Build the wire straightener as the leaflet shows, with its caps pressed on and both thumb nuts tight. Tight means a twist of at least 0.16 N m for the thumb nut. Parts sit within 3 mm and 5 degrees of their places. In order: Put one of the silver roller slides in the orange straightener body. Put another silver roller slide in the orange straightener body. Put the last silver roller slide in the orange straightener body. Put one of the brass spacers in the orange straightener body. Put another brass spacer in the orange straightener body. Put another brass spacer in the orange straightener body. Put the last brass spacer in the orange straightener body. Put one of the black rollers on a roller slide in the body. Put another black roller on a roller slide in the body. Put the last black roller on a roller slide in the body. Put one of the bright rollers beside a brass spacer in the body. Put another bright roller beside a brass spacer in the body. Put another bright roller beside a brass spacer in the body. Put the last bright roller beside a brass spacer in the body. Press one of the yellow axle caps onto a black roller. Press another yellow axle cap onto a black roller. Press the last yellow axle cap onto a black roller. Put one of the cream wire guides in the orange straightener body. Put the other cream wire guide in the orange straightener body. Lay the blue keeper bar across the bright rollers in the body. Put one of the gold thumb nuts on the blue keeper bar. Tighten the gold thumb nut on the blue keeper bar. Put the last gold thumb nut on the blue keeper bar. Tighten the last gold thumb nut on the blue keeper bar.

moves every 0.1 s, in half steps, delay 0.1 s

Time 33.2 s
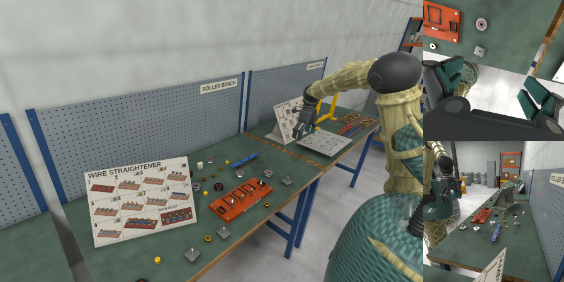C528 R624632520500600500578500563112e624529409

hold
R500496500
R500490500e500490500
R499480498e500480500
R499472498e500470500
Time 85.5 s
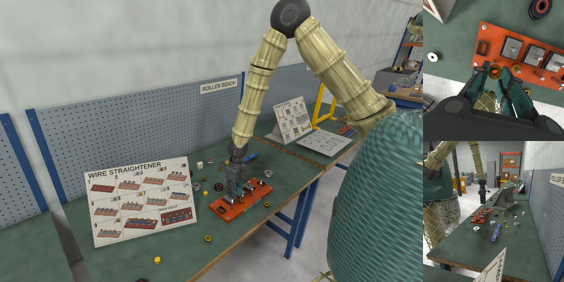C528 R529670450500600500575500567024e558496445

hold
hold
hold
hold
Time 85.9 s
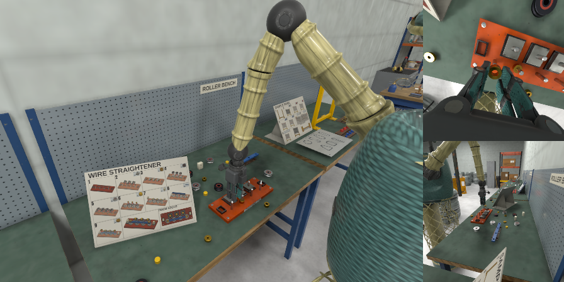C528 R529673449500600500575500567024e556498445

R500514500
R501530502
R501538502
R500538500
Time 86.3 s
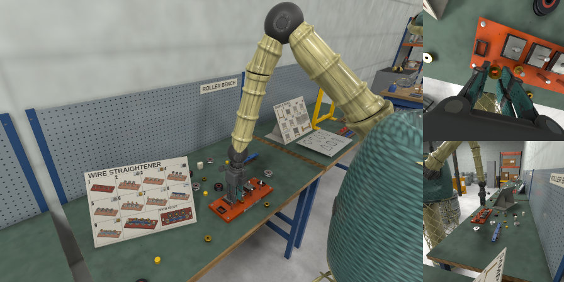C528 R529675450501600500574500567024e554501446

R499538498501500502500
R502538499
R502538499500500500490
R500536500500500500500
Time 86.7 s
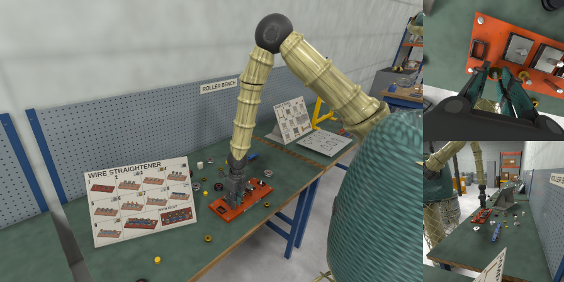C528 R529684450500600500575500567024e547508446

R500530500
R500520500
R500510500
hold
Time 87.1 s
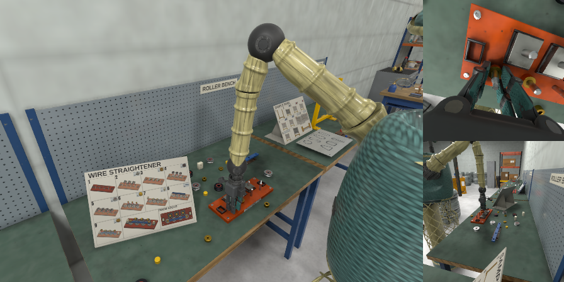C528 R529691450500600500575500567024e543514446

hold
R500504500500500500510
R500504500500500500508
hold
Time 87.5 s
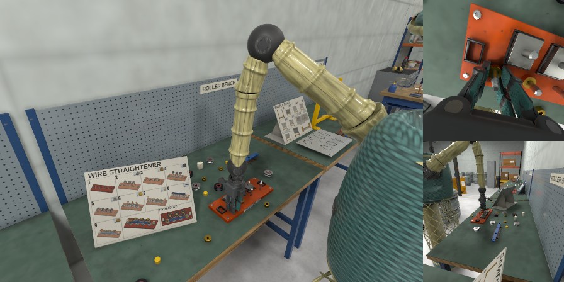C528 R529691450500600500575500567024e543514446

hold
R501498497
R501498497
hold
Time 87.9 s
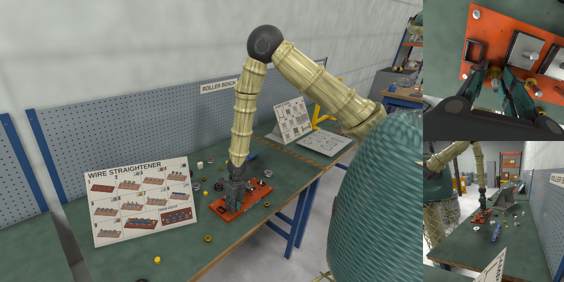C528 R529692450500600500575500567032e543515446

hold
R500474500
R499446503
R495424511
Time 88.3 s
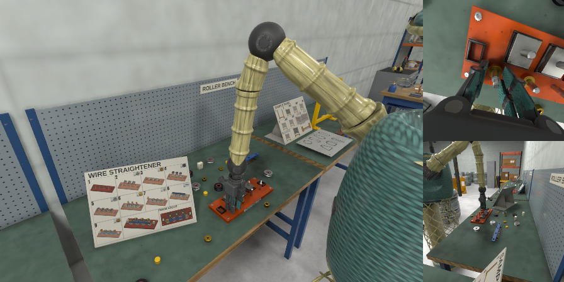C528 R529688450500600500575500567032e544513446

R485420525
R470446555499500498500
R453482580499500498513e533504572
R447506592
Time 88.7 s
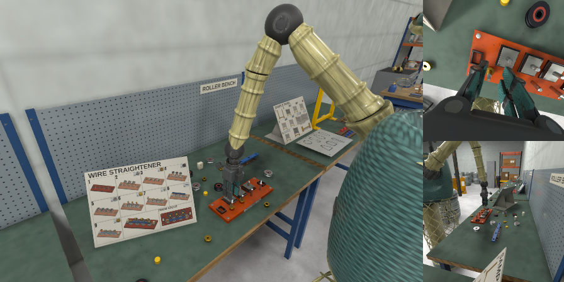C528 R524674458500600500574500567032e556501450

R448512594
R448512591
R449510588
R449512588
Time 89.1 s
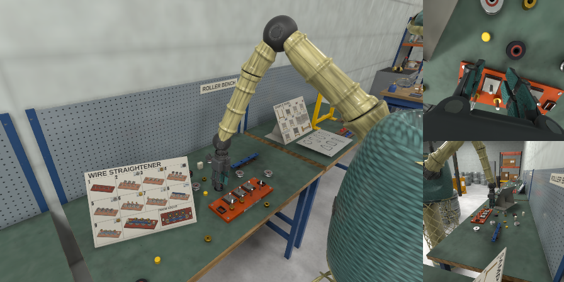C528 R513677479500600500574500567045e559508466

R447514592
R447514592
R451512587e505550553
R454516578
